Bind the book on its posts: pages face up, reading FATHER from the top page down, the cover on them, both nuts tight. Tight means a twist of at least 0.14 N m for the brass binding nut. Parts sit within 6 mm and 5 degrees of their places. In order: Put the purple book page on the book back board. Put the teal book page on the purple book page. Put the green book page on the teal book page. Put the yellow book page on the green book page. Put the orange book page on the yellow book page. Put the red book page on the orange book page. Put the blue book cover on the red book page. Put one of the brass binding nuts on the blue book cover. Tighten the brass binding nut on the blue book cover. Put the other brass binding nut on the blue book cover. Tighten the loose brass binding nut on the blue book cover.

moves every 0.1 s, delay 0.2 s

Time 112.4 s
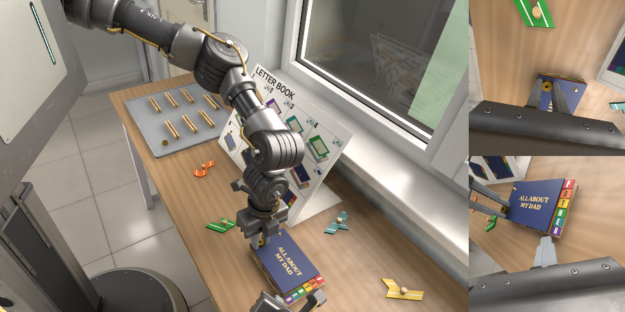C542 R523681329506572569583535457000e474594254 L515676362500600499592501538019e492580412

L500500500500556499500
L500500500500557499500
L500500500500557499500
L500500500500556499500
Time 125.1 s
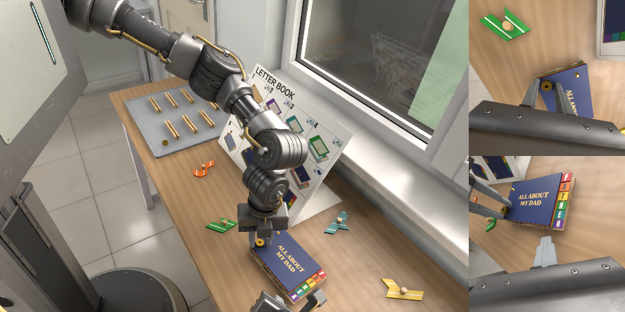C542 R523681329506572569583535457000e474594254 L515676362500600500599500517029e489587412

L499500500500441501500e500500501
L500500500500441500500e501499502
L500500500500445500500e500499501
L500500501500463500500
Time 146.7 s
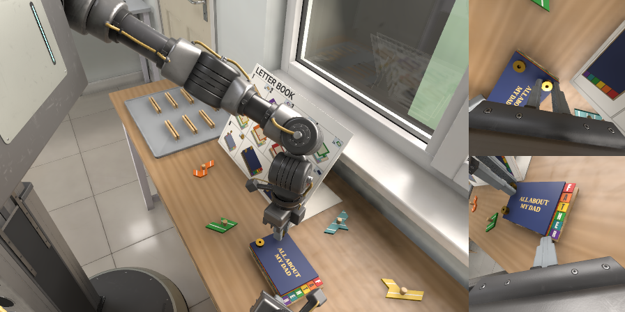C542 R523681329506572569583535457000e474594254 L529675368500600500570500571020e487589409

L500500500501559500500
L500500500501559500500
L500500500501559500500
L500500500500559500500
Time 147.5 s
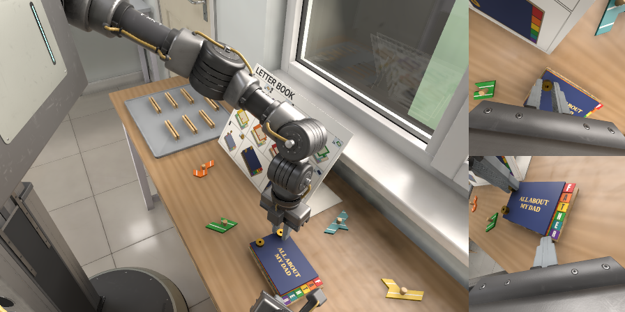C542 R523681329506572569583535457000e474594254 L528675368500600500565500424020e490583409

L500500500500557500500
L500500500501544500500
L500500500501529500500
L500500500500521500500
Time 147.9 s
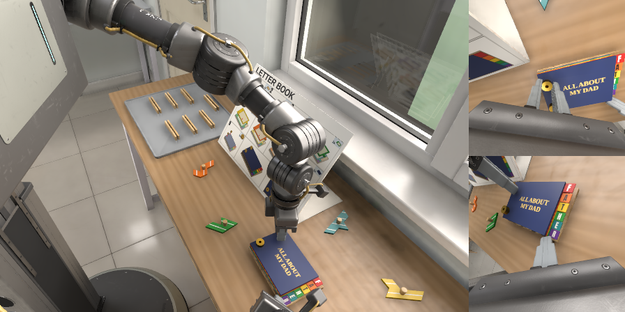C542 R523681329506572569583535457000e474594254 L528675369500600500488500401020e492579409

L500500500500520500500e503493499
L500500500500519500500
L500500500500522500500
L500500499500535500500
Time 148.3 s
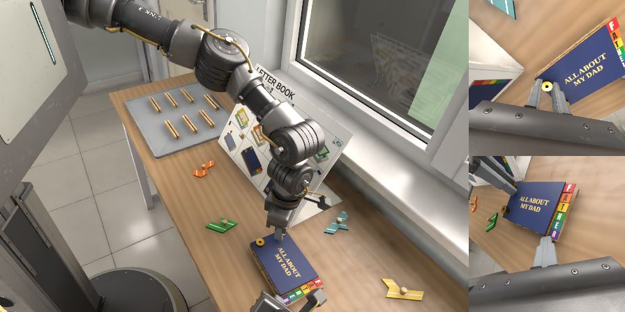C542 R523681329506572569583535457000e474594254 L529675369500600500453500412020e493577408

L500500499500549500500
L500500499500557500500
L500500499500559500500
L500500499500559500500
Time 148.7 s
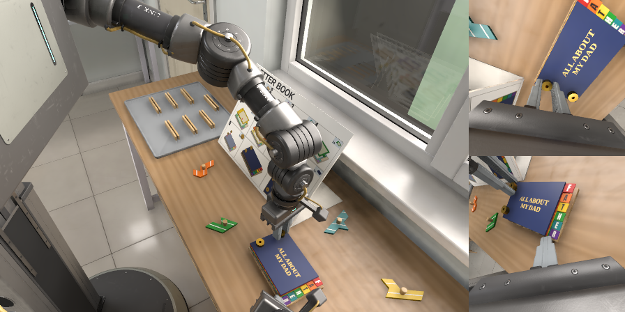C542 R523681329506572569583535457000e474594254 L529675369500600500418500443020e494574407

L499500500500555500500e502492497
L499500500500536500500
hold
hold
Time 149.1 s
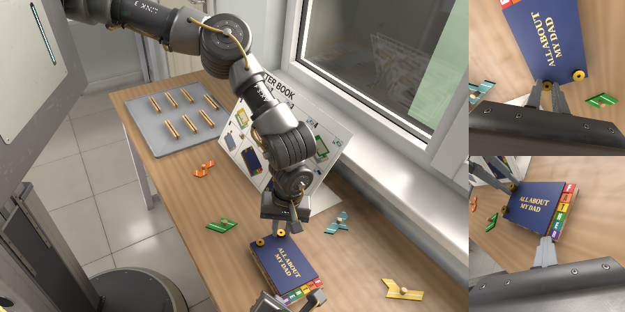C542 R523681329506572569583535457000e474594254 L529675369500600500402500520020e495569406

hold
L500500499500477500515
L500500499500455500509
L500500499500443500500
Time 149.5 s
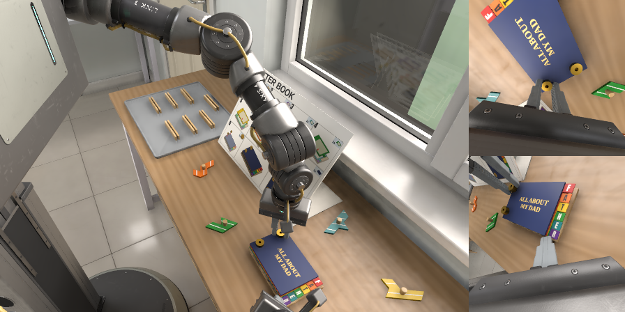C542 R523681329506572569583535457000e474594254 L529675369500600500406500533020e495569406

L500500500500442500500
L500500501500442500500
L500500501500442500500
L500500501500442500500
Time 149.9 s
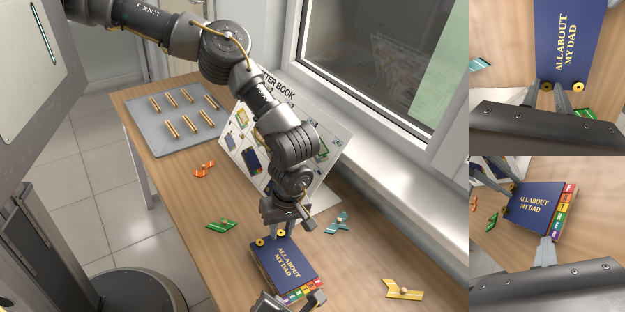C542 R523681329506572569583535457000e474594254 L529675368500600500406500465029e494573407

L500500501500442500500
L500500500500443500500
L500500500500443500500
L500500500500442500500
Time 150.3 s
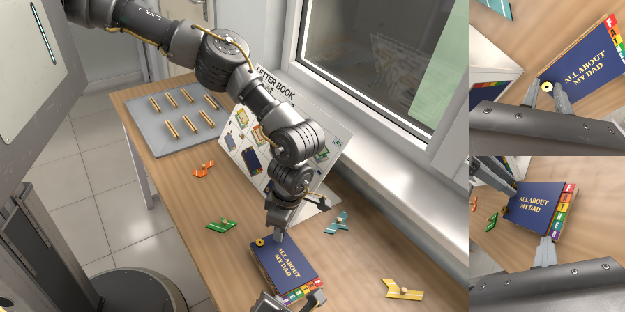C542 R523681329506572569583535457000e474594254 L529675369500600500462500408029e492578408

L500500500500441500500
L500500500500442500500
L500500500500443500500
L499500500500443500500
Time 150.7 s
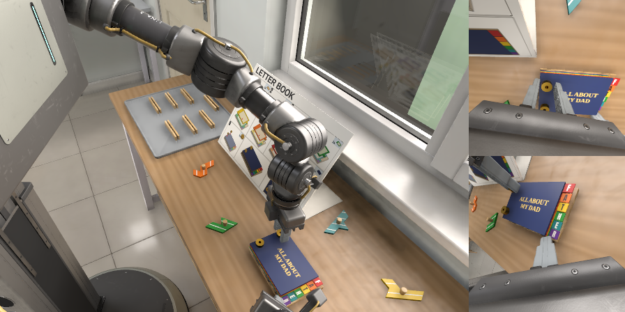C542 R523681329506572569583535457000e474594254 L529675369500600500541500409029e491582409

L500500500500442500500
L500500500500442500500
L500500500500442500500
L500500500499443500500
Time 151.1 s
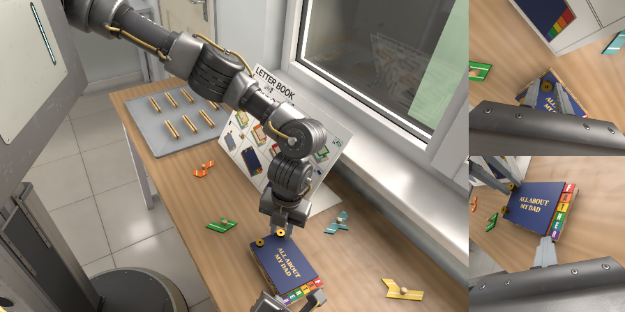C542 R523681329506572569583535457000e474594254 L529675369500600500594500466029e489586409

L500500500499443500500
L500499500500442500500
L499500500500442500500
L500500500500442500500
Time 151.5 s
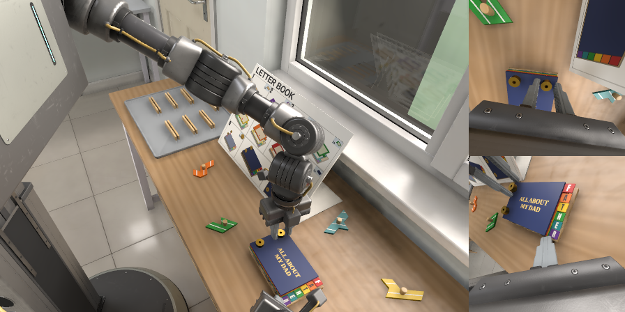C542 R523681329506572569583535457000e474594254 L529675368500600499590500545029e487589410

L500500500499442500500
L500500500500442500500
L500500500500446500500
L500500500500465500500
